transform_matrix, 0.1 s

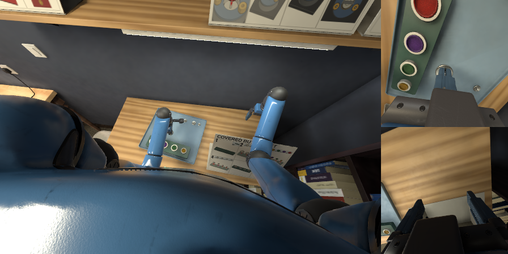R 575 -277 211, 0 0 -100, 0 -100 0, 94. L 413 241 97, 1 -1 -100, 98 18 1, 2. Base. Camera 91 16 892, 44 11 -89, 25 -97 0
right matrix: 1.000 0.000 -0.001 0.575 0.000 -1.000 0.000 -0.277 -0.001 0.000 -1.000 0.211; gripper: 0.094
left matrix: -0.185 0.983 0.009 0.413 0.983 0.185 -0.005 0.241 -0.007 0.008 -1.000 0.097; gripper: 0.002
base: 0.000 0.000 0.000

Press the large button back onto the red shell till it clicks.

right matrix: 1.000 0.000 0.000 0.575 0.000 -1.000 0.000 -0.277 0.000 0.000 -1.000 0.211
left matrix: -0.124 0.992 0.007 0.393 0.992 0.124 0.003 0.269 0.002 0.007 -1.000 0.097; gripper: 0.000
